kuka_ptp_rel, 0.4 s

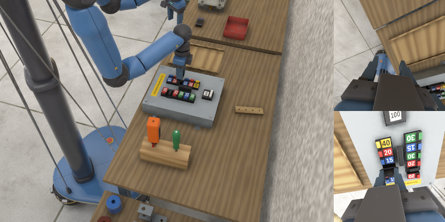R joints -17 4 99 0 -103 57, 445 -107 120, 0 0 -100, -64 -77 0, 27. L joints 0 20 86 0 -106 17, 553 217 166, 0 0 -100, 29 -96 0, 60. Torso joints 845. Base. Camera 8 -1027 1102, 24 59 -78, 93 -37 0

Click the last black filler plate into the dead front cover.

R: PTP_REL {A1 -0.03, A2 0.12, A3 -0.59, A4 0.16, A5 0.33, A6 -0.14}
R: GRIP(0.0)
